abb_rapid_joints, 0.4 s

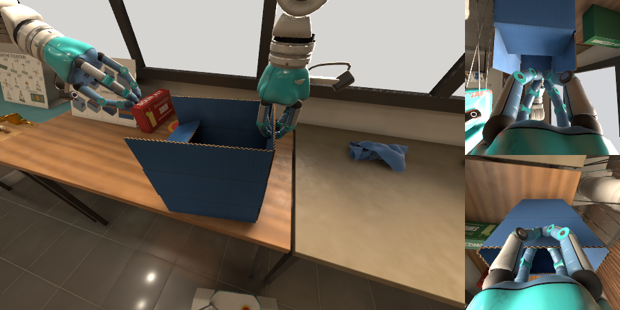R joints 99 24 -110 90 -77 55 128, 430 -47 249, 0 0 -100, -64 77 0, 2, tips 0 -7 123, 7 0 122, 0 9 122, -8 0 123. L joints 52 73 -67 96 -45 51 55, 450 251 300, 3 -77 -64, 69 48 -54, 8, tips 0 10 123, 11 0 123, 0 -11 123, -11 0 123. Torso joints 640. Base. Head 6 44. Camera 158 9 438, 72 7 -69, 10 -99 0
T_ROB_R: MoveAbsJ [99.3,24.5,-109.7,89.9,-76.6,54.9,128.2], vmax, fine, tool0;
T_ROB_R: g_MoveTo 1.9;
T_ROB_R: Set_thumb [0.0,-6.7,122.9];
T_ROB_R: Set_index [7.3,0.0,122.4];
T_ROB_R: Set_middle [0.0,8.5,121.9];
T_ROB_R: Set_ring [-8.2,0.0,123.3];
T_ROB_L: MoveAbsJ [51.6,72.6,-66.8,95.6,-44.9,51.1,54.7], vmax, fine, tool0;
T_ROB_L: g_MoveTo 7.7;
T_ROB_L: Set_thumb [0.0,10.4,123.2];
T_ROB_L: Set_index [10.7,0.0,123.0];
T_ROB_L: Set_middle [0.0,-10.6,123.1];
T_ROB_L: Set_ring [-11.0,0.0,123.4];
Set_torso [640.1];
Set_base [0.0,0.0,0.0];
Set_head [6.0,43.9];

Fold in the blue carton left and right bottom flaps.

T_ROB_R: MoveAbsJ [98.1,27.7,-110.0,89.0,-76.4,55.7,122.0], vmax, fine, tool0;
T_ROB_R: g_MoveTo 0.0;
T_ROB_R: Set_thumb [0.0,13.2,108.9];
T_ROB_R: Set_index [-18.7,-3.0,102.4];
T_ROB_R: Set_middle [-1.0,-15.5,103.9];
T_ROB_R: Set_ring [19.8,-3.0,102.3];
T_ROB_L: g_MoveTo 7.9;
T_ROB_L: Set_thumb [0.0,11.3,123.4];
T_ROB_L: Set_index [10.8,0.0,123.1];
T_ROB_L: Set_middle [0.0,-10.5,123.1];
T_ROB_L: Set_ring [-11.3,0.0,123.2];
